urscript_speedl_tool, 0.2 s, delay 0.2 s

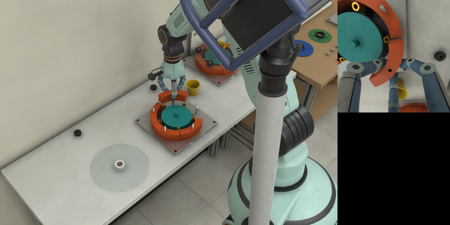R 21 1018 1086, 2 100 -5, -12 6 99, 24, tips 0 -24 146, 16 9 145, -16 9 145. Base. Camera 1932, 0 72 69, 100 -1 0

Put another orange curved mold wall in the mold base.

speedl(in_tool([0.001, 0.002, 0.023, 0.00, 0.00, 0.00]), a=5)
rq_move(239)
set_thumb([0.000, 0.000, 0.000])
set_index([0.000, 0.000, 0.000])
set_middle([0.000, 0.000, 0.000])
set_base([0.000, 0.000, 0.00])
